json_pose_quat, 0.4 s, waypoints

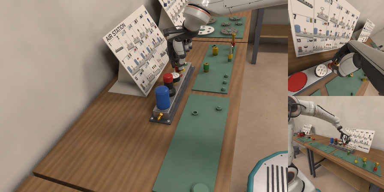R 664 -70 88, 1 1 -100, 65 -76 -1, 16, tips 21 48 176, 33 85 178, 8 85 177, -15 61 79, -31 59 72. Base. Camera 396 801 598, 38 -72 -58, -92 -37 -13
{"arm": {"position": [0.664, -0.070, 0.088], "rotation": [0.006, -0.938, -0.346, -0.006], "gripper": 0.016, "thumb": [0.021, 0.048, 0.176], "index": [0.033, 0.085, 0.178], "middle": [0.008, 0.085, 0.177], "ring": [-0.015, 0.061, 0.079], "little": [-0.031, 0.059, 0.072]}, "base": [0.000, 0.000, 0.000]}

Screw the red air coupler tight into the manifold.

{"arm": {"position": [0.665, -0.069, 0.088], "rotation": [0.002, -1.000, -0.006, 0.001], "gripper": 0.001, "thumb": [0.024, 0.066, 0.170], "index": [0.032, 0.074, 0.174], "middle": [0.008, 0.076, 0.174], "little": [-0.030, 0.059, 0.072]}}
